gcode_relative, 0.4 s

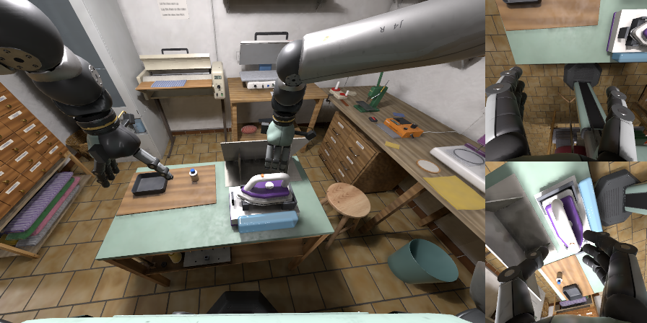R 529 -116 318, 0 0 -100, -98 21 0, 55, tips 0 -38 145, 23 35 147, 0 35 147, -23 35 147. L 406 267 382, 0 0 -100, 0 -100 0, 126, tips 0 76 145, 23 -74 147, 0 -74 147, -23 -74 147. Base. Camera 136 0 705, 70 -1 -71, -1 -100 0

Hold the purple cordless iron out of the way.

T1 G91 G1 X-1.4 Y6.4 Z-47.0 A-0.2 B-0.3 C12.9 S55.2
